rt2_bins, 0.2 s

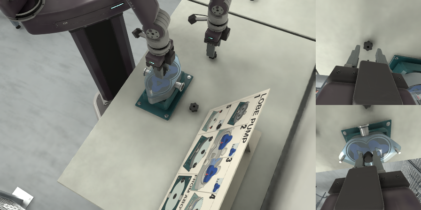R 318 141 135, 0 0 -100, 63 -78 0, 27. L 253 375 57, 0 0 -100, 64 -77 1, 49. Base. Camera 852 -23 943, -46 11 -88, 38 92 -8

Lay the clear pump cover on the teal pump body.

0 128 128 126 128 128 128 255 128 128 128 128 128 128 122 128 128 128
